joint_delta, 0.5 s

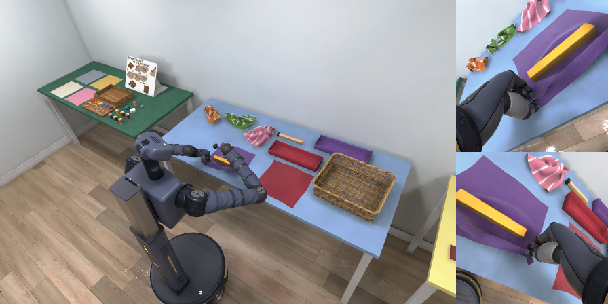R joints 67 35 -64 112 52 -99 66, 509 -111 59, -21 0 -98, 98 -1 -21, 0, tips 12 50 123, 21 46 124, 3 52 128, -13 47 122, -27 49 110. L joints 57 39 -69 126 31 -93 73, 482 106 15, 3 -1 -100, -100 1 -3, 3, tips 15 -35 124, 15 -62 125, 6 -44 74, -10 -40 65, -21 -39 58. Torso joints 581. Base. Camera -409 -896 1336, 54 49 -69, 59 -80 -10

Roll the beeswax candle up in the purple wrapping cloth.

R500499500497500500499500t509538476i497478488m503482490r500500500l500500500 L498500498497500503498497t500495501i501507500m500500500r500500501l500500501 B500500500
